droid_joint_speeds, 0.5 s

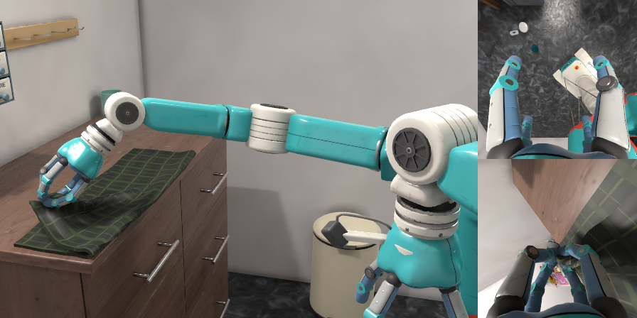R joints 73 78 -45 50 91 -55 -138, 683 -630 867, 74 -4 -67, -37 81 -45, 2, tips 0 -7 120, 11 0 120, 0 8 120, -5 0 118. L joints 114 26 -64 87 -75 101 -2, 418 -27 886, 0 0 -100, 0 -100 0, 126, tips 0 73 123, 73 0 123, 0 -73 123, -73 0 123. Torso joints 214. Camera 807 260 1249, -48 -80 -35, -86 51 0

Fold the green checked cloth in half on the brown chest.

[-0.24, 0.44, 0.10, 0.72, 0.04, 0.07, 0.34, 1.00, 0.000, 0.000, 0.000, 0.000, 0.000, 0.000, 0.000, 0.000, 0.000, 0.000, 0.000, 0.000, 0.00, 0.00, 0.00, 0.00, 0.00, 0.00, 0.00, 0.00, 0.000, 0.000, 0.000, 0.000, 0.000, 0.000, 0.000, 0.000, 0.000, 0.000, 0.000, 0.000, 0.000]
